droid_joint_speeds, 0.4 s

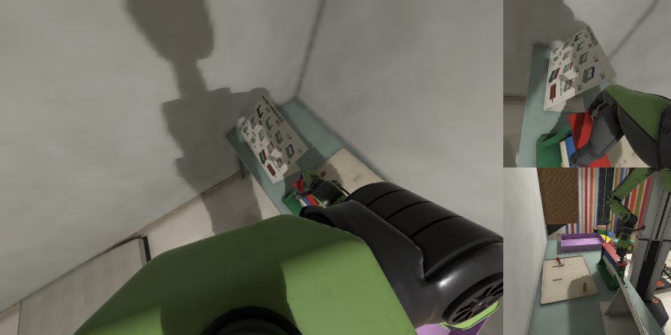R joints -39 34 126 -57 50, 279 -304 218, -3 1 -100, 93 -36 -4, 55, tips 15 -1 125, 15 94 125, 6 44 74, -10 40 66. Torso joints 936. Base. Camera 109 -19 909, 42 -13 -90, -29 -96 0

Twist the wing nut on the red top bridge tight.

[-0.02, 0.11, -0.03, 0.03, 0.08, 0.43, 0.000, 0.000, 0.000, 0.000, 0.000, 0.000, 0.000, 0.000, 0.000, 0.000, 0.000, 0.000, 0.000, 0.000, 0.000, 0.000]
